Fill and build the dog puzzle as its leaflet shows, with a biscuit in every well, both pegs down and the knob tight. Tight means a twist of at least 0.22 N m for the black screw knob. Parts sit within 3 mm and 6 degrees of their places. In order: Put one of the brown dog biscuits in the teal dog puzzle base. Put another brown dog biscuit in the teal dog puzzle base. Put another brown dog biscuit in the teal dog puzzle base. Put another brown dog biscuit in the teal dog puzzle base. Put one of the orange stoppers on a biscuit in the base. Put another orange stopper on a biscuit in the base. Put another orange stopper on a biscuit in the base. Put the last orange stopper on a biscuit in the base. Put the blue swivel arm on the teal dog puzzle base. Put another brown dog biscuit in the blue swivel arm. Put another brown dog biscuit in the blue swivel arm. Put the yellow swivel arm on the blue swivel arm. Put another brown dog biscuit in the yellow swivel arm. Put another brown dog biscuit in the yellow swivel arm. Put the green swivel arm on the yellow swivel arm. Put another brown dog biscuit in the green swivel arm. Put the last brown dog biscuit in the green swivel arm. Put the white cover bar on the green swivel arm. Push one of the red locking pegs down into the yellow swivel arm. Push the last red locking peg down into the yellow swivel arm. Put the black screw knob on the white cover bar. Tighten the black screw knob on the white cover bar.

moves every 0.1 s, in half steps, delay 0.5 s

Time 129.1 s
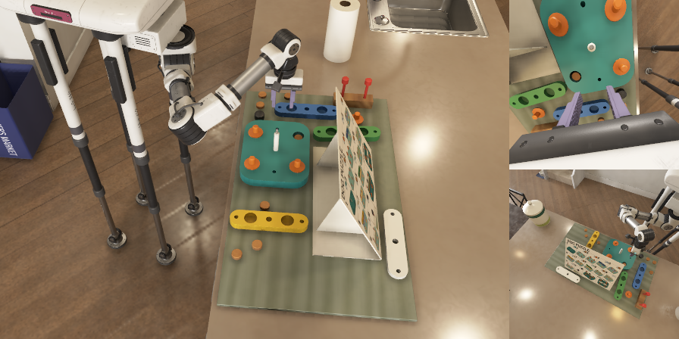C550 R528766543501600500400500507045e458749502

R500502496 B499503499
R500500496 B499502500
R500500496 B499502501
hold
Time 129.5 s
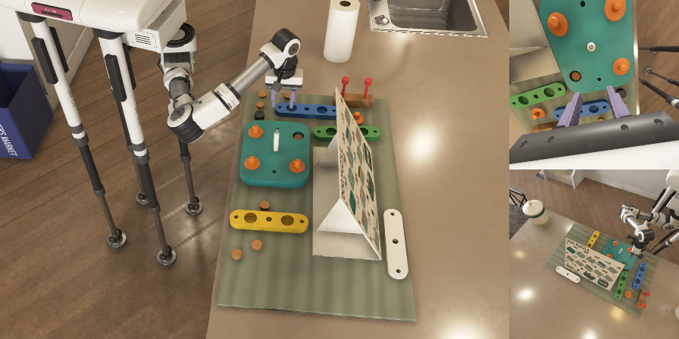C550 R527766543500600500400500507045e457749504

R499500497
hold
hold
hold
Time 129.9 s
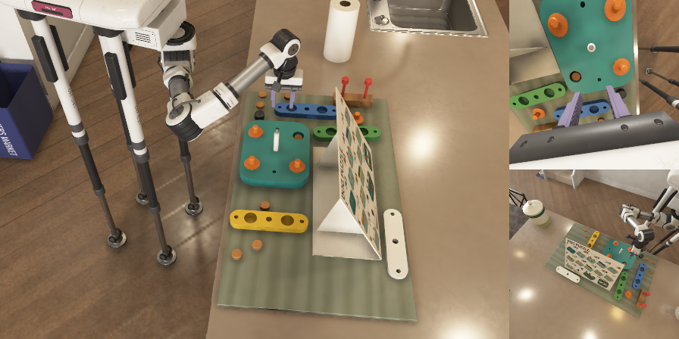C550 R527766543501600500400501507045e456749505

hold
R514502516e507478504
R531504535e518454509
R548506550e528430519
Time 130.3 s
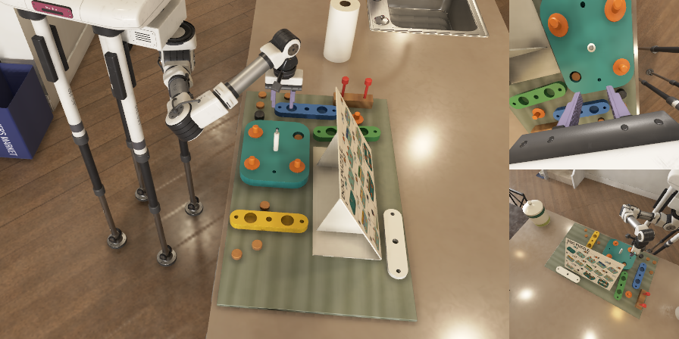C550 R527766543501600500400501507045e456749506

R558508562e540418528
R563506565e558440531
R566506564e572470531
R571512558
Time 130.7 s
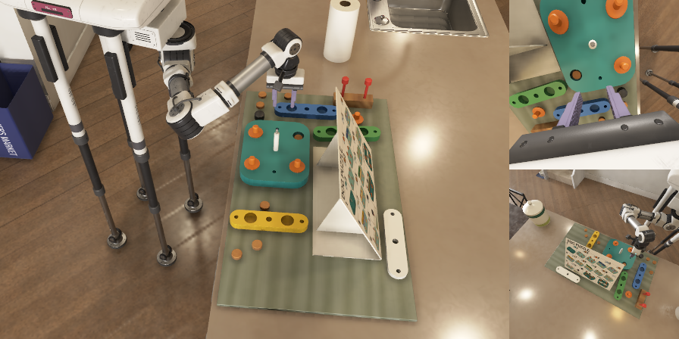C550 R529767545500600500400500507045e456747506

R574514548
R579514535
R584514522
R587518507
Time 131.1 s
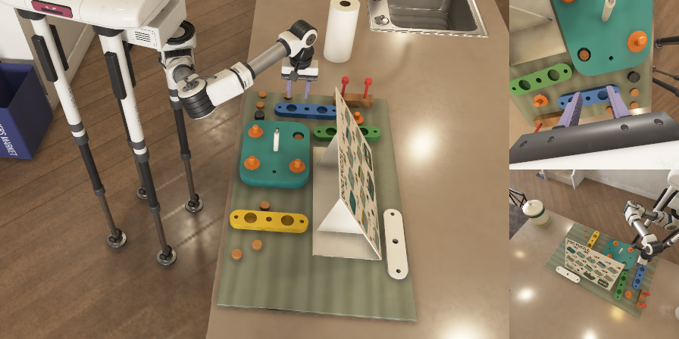C550 R542768559500600500400500507045e465732511

R588522497
R590522493500500500500
R592520492
R592522490
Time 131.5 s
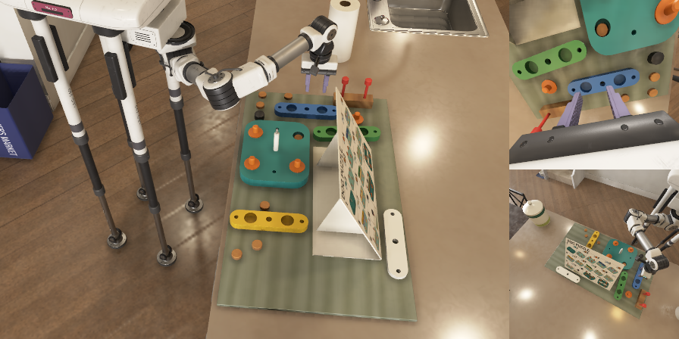C550 R558771568500600500400500507045e482731519

R584526490
R563540493
R539554496
R518552496
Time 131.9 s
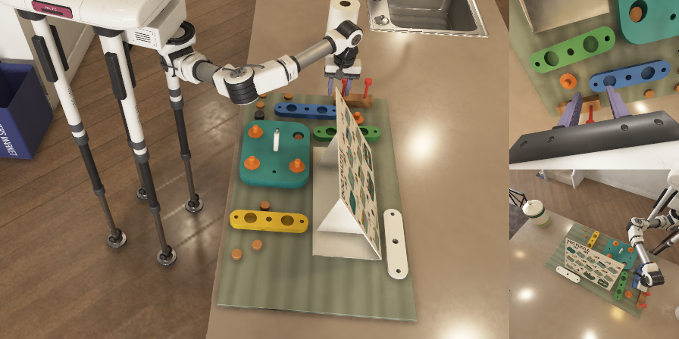C550 R578776568499600501400499507045e496734528

R505540498
R501520498
R500506500
hold
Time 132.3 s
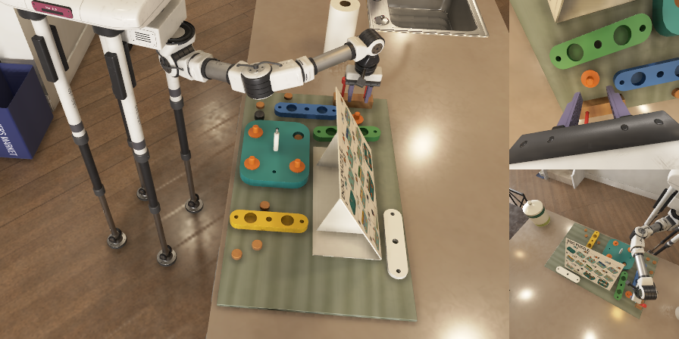C550 R594783567499600501400499507045e508738539

hold
hold
R500520500500500500503
R499538502500500500495
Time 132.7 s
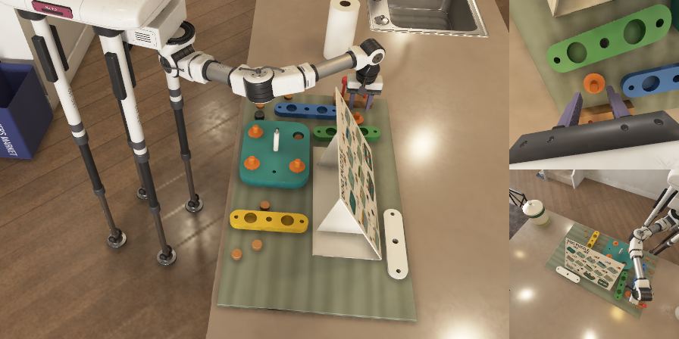C550 R595790567500600500400500507045e510742539

R499546502
R500542500
R500526500500500500495
R498508499500500500495
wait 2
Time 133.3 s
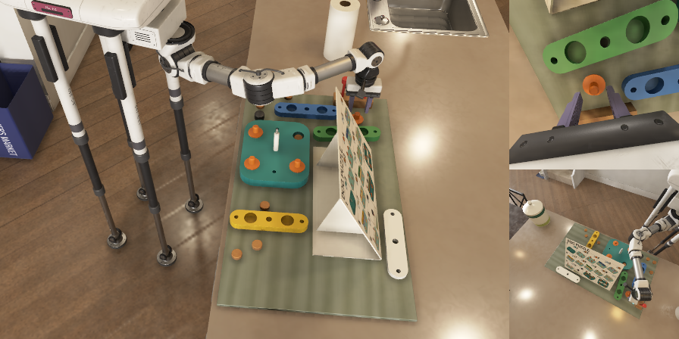C550 R595794567500600500400500507045e510744538

hold
hold
hold
hold
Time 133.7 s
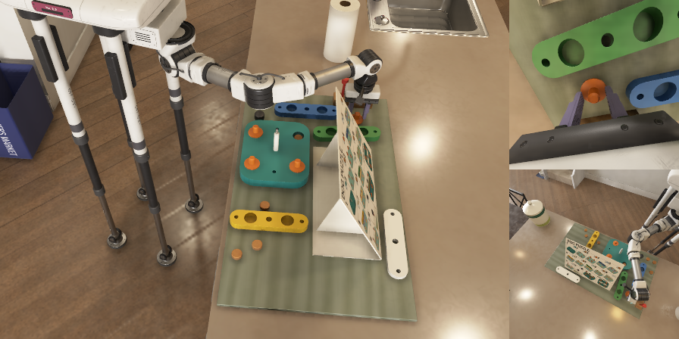C550 R595800567500600500400500507042e510747538

R500500500500500500495
hold
R500500500500500500495
hold
R500500500500500500495
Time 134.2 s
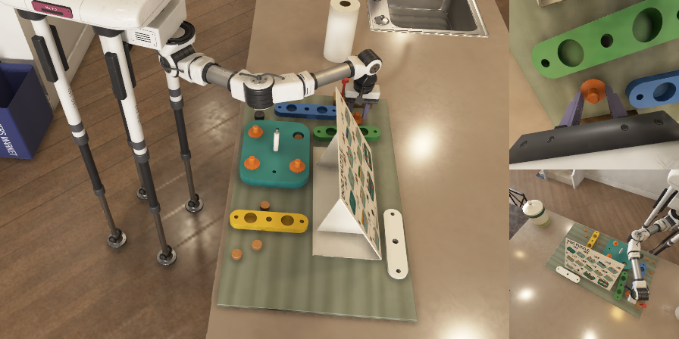C550 R595800567500600500400500507040e510747538

hold
R500500500500500500495
hold
R500500500500500500495
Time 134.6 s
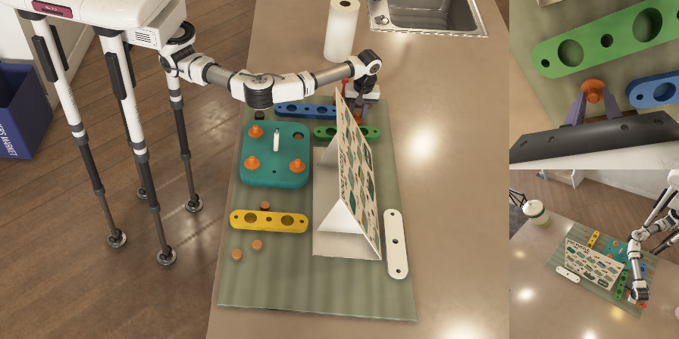C550 R595800567500600500400500507030e510747538

hold
hold
hold
R500500500500500500495
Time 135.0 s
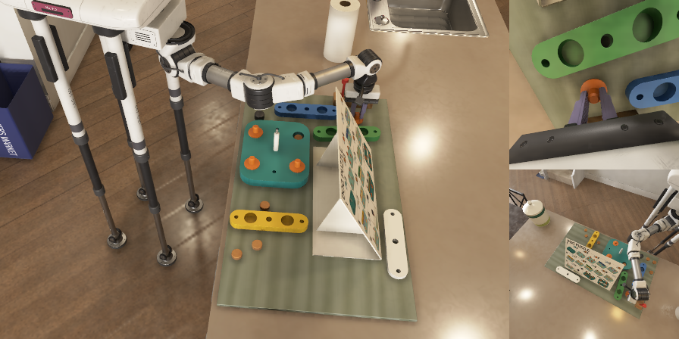C550 R595800567500600500400500507020e510747538

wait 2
R502476501
R500452500
R485430499
R467424498
R436442498
R409472497
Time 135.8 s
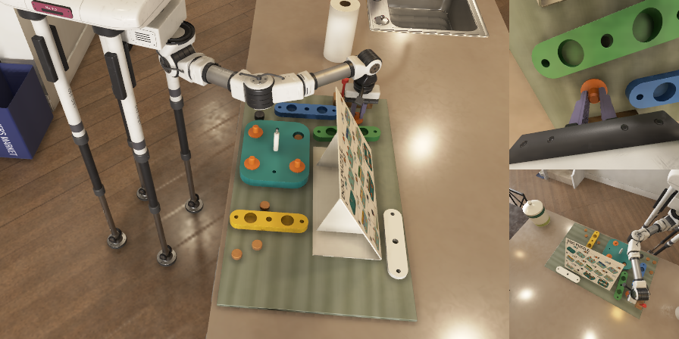C550 R595799567500600500400500507019e510747538

R398490496
R395496497
R396498492
R400496483
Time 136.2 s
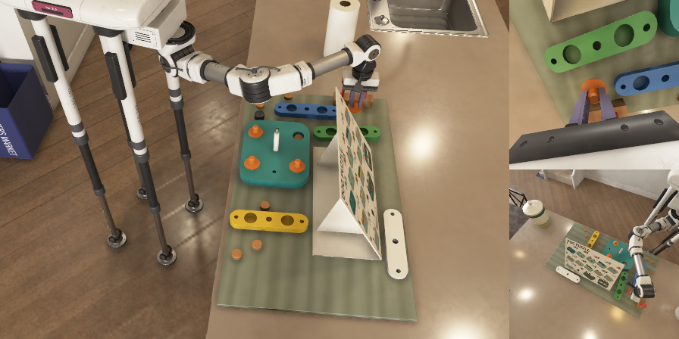C550 R592786567500600500400500507019e507740536

R411498462
R425502440502500501500
R437506422
R448508414
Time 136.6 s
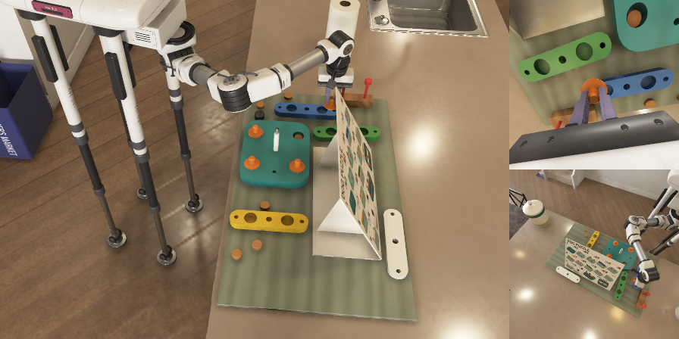C550 R568782566501600500400501507019e491736523

R462522423
R474536443
R485542469
R494538490
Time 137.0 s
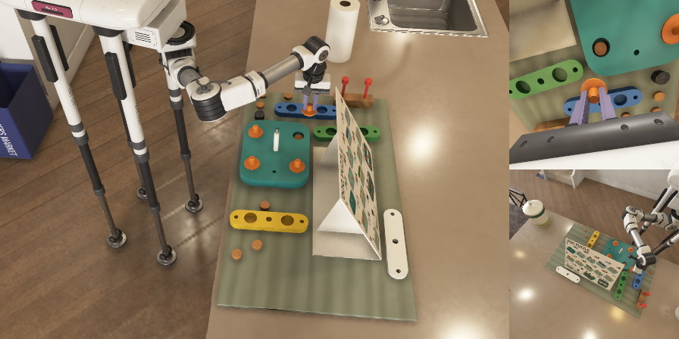C550 R550782556501600501400501507019e473737513

R500522500
hold
hold
hold
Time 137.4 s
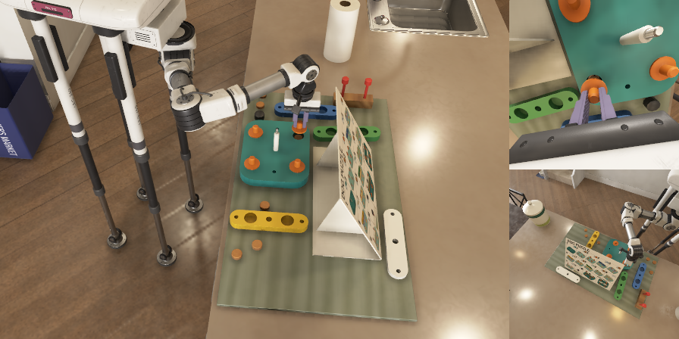C550 R542788541500600501400500507019e459741508

hold
R502500501
R503502504
R503504504
R504506502
R502508501
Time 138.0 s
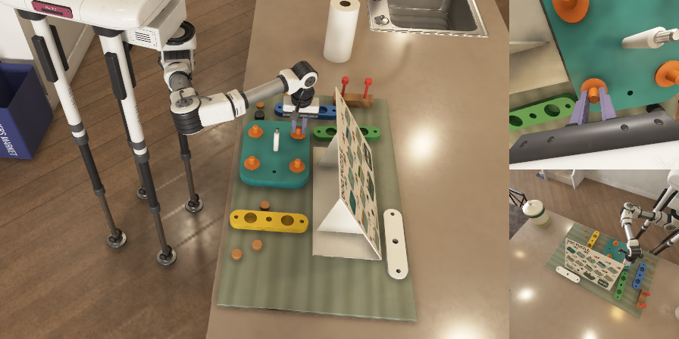C550 R542792540500600501400500507019e458743507

R500508500
R500508500
R502510501
R501510503
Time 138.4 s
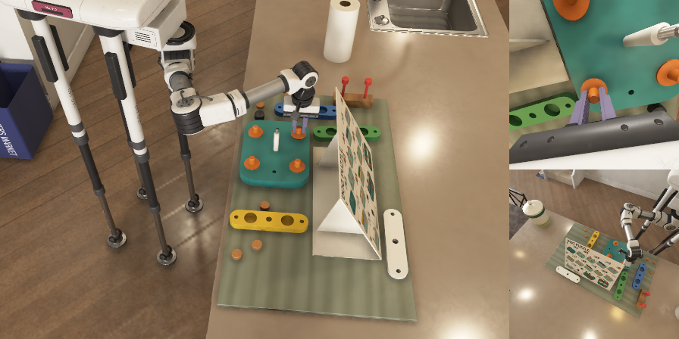C550 R542792541500600501400500507019e459744507

R501508503
R500500500500500500500
hold
hold
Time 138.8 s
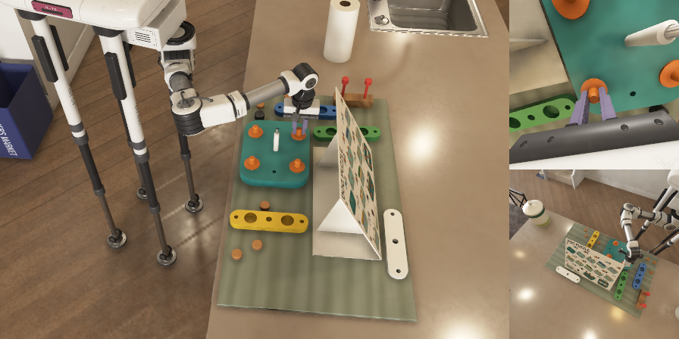C550 R543794541500600501400500507019e459744507

hold
hold
hold
R502500501500500500521
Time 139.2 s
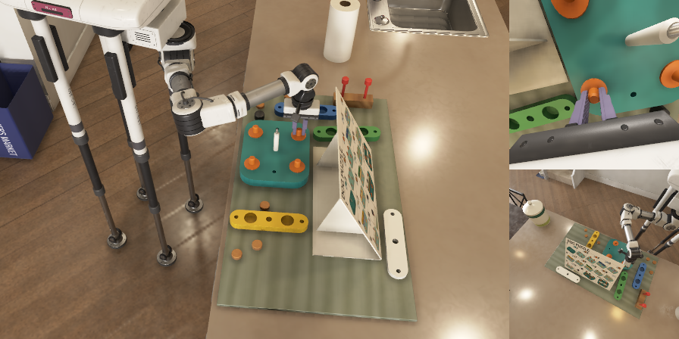C550 R543794541500600500400500507019e459745507

hold
R502500501500498500500
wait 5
R499478502500500500503
R501454503500496500507
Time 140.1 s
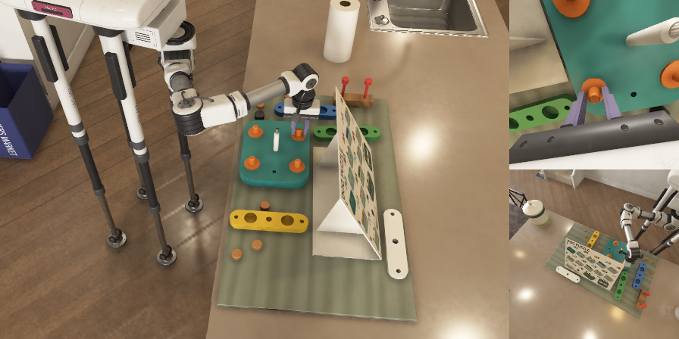C550 R543794541500600500400500506036e459744507

R502446510500488500500
R504450518500482500509
R507466524500474500500
R509482530500468500503
R508492532500466500500
